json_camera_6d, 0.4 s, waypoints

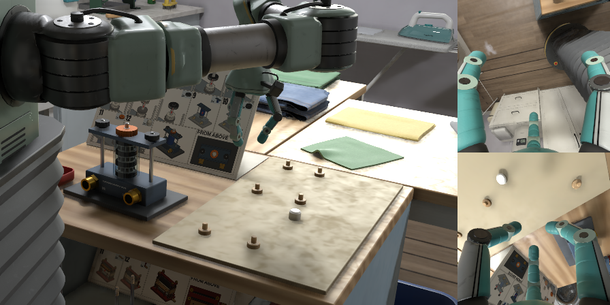R 34 -33 1336, -7 94 32, -100 -7 -2, 42, tips 0 -30 147, 25 14 147, -25 15 147. L -626 -201 1233, -6 94 32, 99 11 -12, 142, tips 0 82 147, 71 -41 147, -71 -41 147. Base. Camera 1429, 7 -94 -33
{"right": {"position": [0.034, -0.033, 1.336], "rotation": [0.001, 0.324, -0.946, -0.998, -0.065, -0.023], "gripper": 0.042, "thumb": [0.000, -0.030, 0.147], "index": [0.025, 0.014, 0.147], "middle": [-0.025, 0.015, 0.147]}, "left": {"position": [-0.626, -0.201, 1.233], "rotation": [0.153, -0.311, 0.938, 0.986, 0.110, -0.124], "gripper": 0.142, "thumb": [0.000, 0.082, 0.147], "index": [0.071, -0.041, 0.147], "middle": [-0.071, -0.041, 0.147]}, "base": [0.000, 0.000, 0.000]}

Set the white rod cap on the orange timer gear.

{"right": {"position": [0.105, 0.014, 1.336], "rotation": [0.000, 0.324, -0.946, -0.998, -0.063, -0.021], "gripper": 0.033, "thumb": [0.000, -0.025, 0.146], "index": [0.019, 0.011, 0.145], "middle": [-0.019, 0.012, 0.145]}, "left": {"position": [-0.626, -0.201, 1.233], "rotation": [0.153, -0.311, 0.938, 0.986, 0.110, -0.125], "gripper": 0.142, "thumb": [0.000, 0.082, 0.147], "index": [0.071, -0.041, 0.147], "middle": [-0.071, -0.041, 0.147]}, "base": [0.000, 0.000, 0.000]}
